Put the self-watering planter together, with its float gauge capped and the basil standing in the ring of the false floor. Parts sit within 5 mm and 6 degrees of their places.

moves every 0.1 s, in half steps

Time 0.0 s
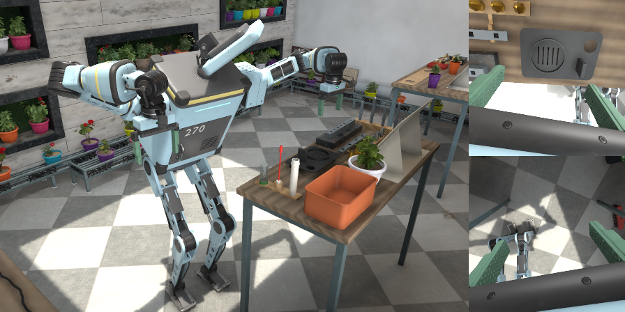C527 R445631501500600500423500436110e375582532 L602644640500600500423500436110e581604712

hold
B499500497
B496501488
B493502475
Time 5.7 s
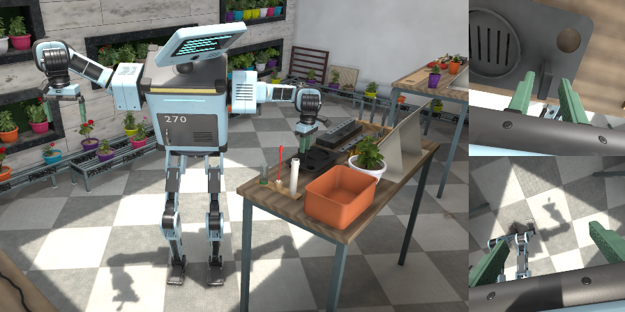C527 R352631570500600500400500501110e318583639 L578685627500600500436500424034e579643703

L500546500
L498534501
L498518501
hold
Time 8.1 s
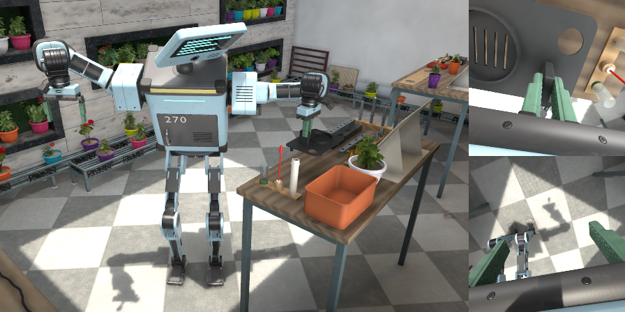C527 R352631570500600500400500501110e318583639 L574657608500600501435501424005e592632679

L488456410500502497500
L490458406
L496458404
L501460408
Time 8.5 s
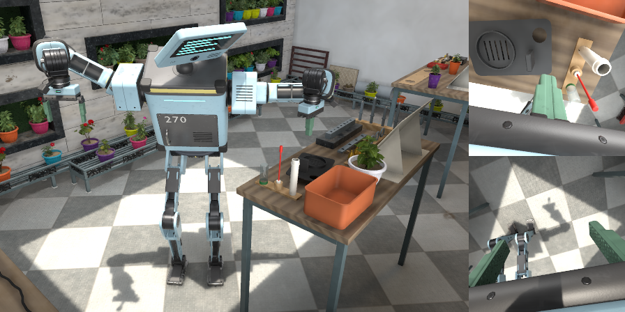C527 R352631570500600500400500501110e318583639 L573648588501600501434502424000e596626655

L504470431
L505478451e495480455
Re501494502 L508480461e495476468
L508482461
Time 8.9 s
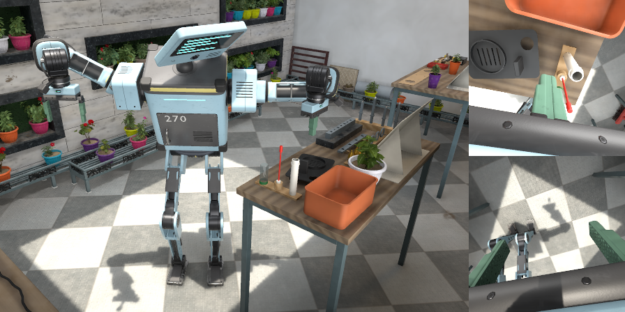C527 R352631570500600500400500501110e318582639 L574643577501600501434502425000e595622643

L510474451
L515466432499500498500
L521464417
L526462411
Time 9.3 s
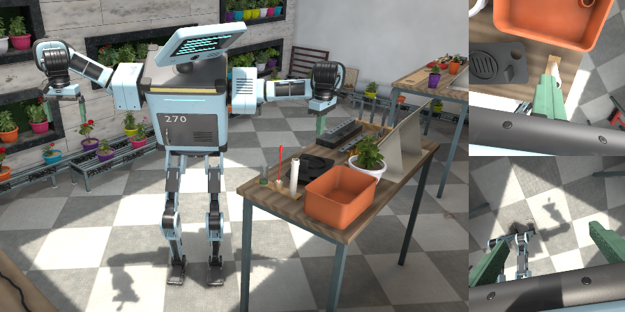C527 R352631570500600500400500501110e318582639 L577635561502600501435502424000e592614631

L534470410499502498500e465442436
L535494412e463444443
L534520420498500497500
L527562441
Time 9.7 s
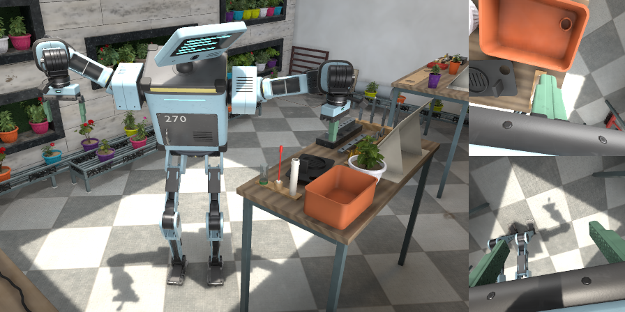C527 R351631570500600500400500501110e318582639 L584636544503600501434502425000e584604618

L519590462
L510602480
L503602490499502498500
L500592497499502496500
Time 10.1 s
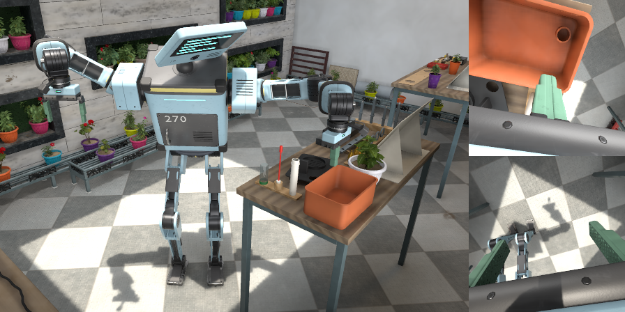C527 R352631570500600500400500501110e318582639 L586658539504600501434503425000e584610616

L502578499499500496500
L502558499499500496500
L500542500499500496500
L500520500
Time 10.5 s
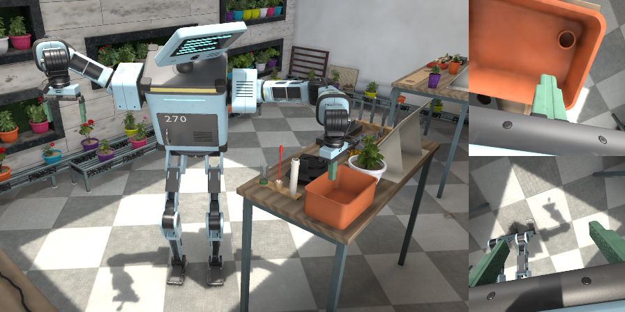C527 R352631570500600500400500501110e318582639 L586669539507600500434505425000e585614616

L501506502
hold
hold
L496504524500496500534e513510523
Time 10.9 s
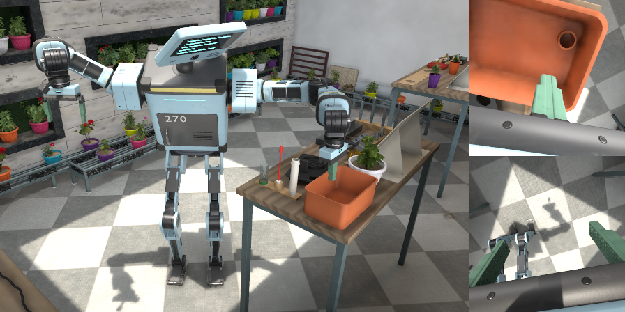C527 R352631570500600500400500501110e318582639 L586669540507600500434505425000e586614617

L488508550500494503500e525518549
L485510575500492503500e533524571
L484508589500490503500e533528581
L481510596500488503500
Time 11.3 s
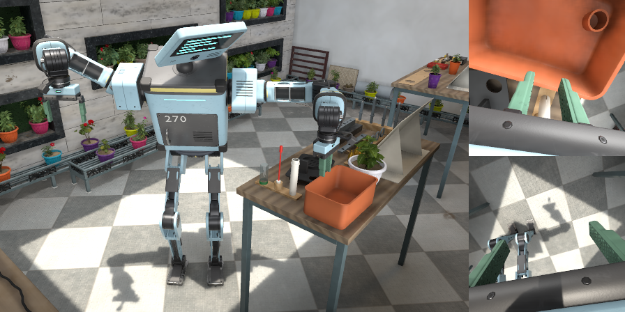C527 R352631570500600500400500501110e318582639 L583671557506600500439503421034e592619630

L481510596501488504500
L482512598501488504500
L482512598501488504500
L481514599501488504500
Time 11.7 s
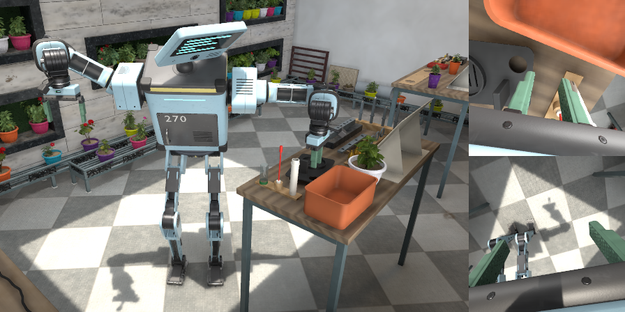C527 R352631570500600500400500501110e318582639 L579674578503600500446501416034e596628650

L481514596501488504500
L480512592501488504500
L482512588501488504500e486536580
L486510570501490502500e486528567
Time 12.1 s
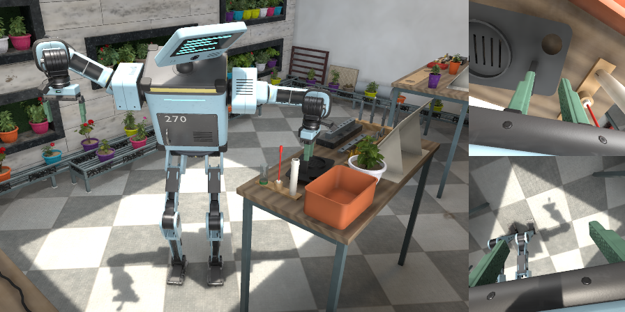C527 R352631570500600500400500501110e318582639 L575677597501600499454500411034e594638668

L491506547501494502500
L496502521
L499502508
hold
hold
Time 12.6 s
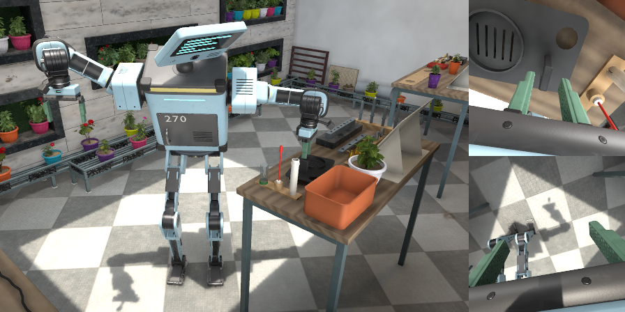C527 R352631570500600500400500501110e318582639 L574677602500600500456500410034e592641675

L500520500
L499542498502500499500
L500554500
L500554500
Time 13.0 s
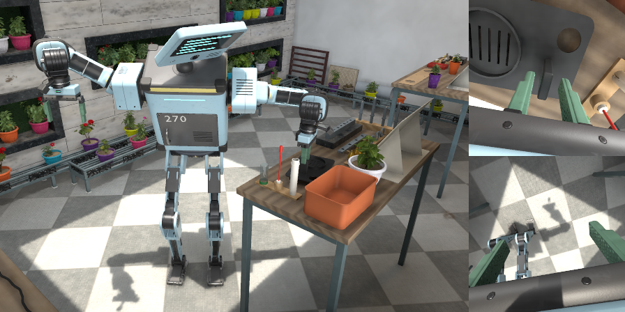C527 R352631570500600500400500501110e318582639 L574685602501600501456501410034e592641675

L500546500
L500532500
L500516500
L500506500
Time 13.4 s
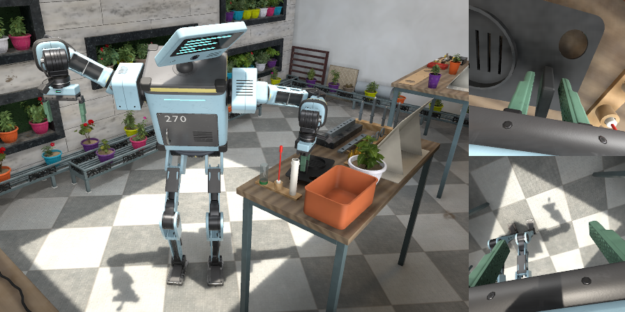C527 R352631570500600500400500501110e318582639 L574692602501600500456501410034e592642676

hold
L500500500500500500466
hold
hold
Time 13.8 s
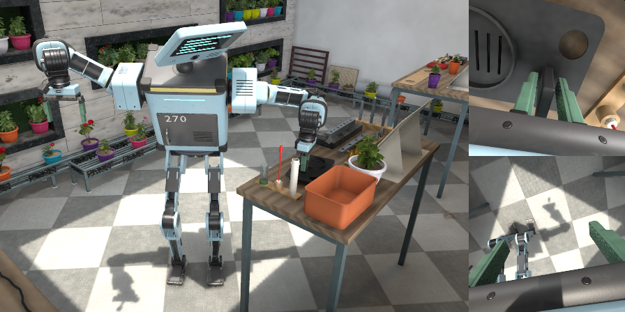C527 R352631570500600500400500501110e318582639 L574692602501600500456501410019e592642676

hold
hold
hold
L500496500
L502476499
